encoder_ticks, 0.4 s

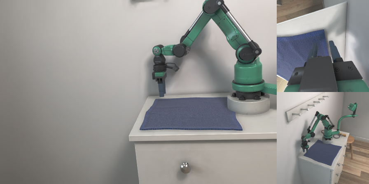R joints 67 36 139 0 90 -18, 138 -320 36, 0 0 -100, -75 -66 0, 33. Camera 892 661 402, -52 -81 -28, -82 56 -10
2805,2457,3629,2047,3073,1842,33

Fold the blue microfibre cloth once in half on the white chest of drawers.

2802,2515,3692,2047,3073,1848,23
